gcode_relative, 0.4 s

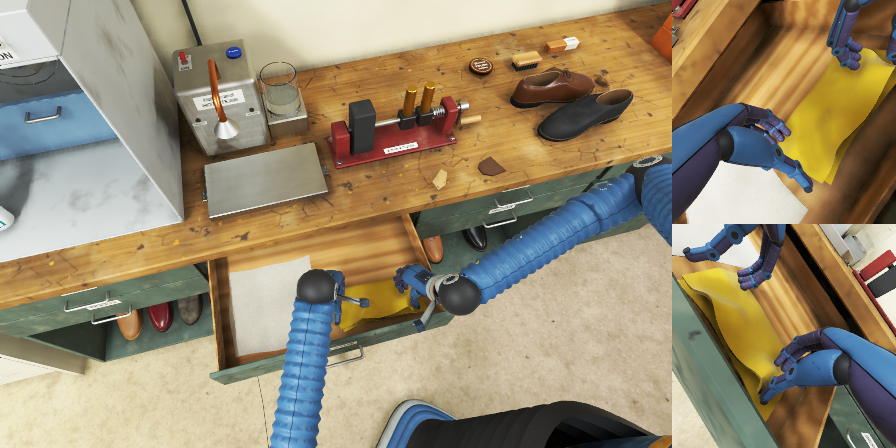R 411 -328 726, -2 1 -100, 90 -43 -3, 42, tips 15 13 144, 23 69 142, 6 70 142, -10 71 138. L 565 -203 735, -23 19 -95, -44 85 28, 70, tips 15 1 143, 23 -84 143, 6 -84 142, -11 -85 138. Camera 393 52 1717, 27 -42 -87, -86 -51 -2

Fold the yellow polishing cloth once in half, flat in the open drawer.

T1 G91 G1 X1.1 Y7.5 Z1.0 A0.4 B1.1 C-10.9 S50.6
T1 M100 (thumb) -0.2 -1.5 0.0
T1 M100 (index) 0.0 3.4 -0.1
T1 M100 (middle) 0.1 3.1 -0.1
T1 M100 (ring) 0.0 1.5 0.0
T2 G91 G1 X0.0 Y0.1 Z0.0 A0.0 B0.0 C0.0 S72.0
T2 M100 (middle) -0.2 -0.9 0.5
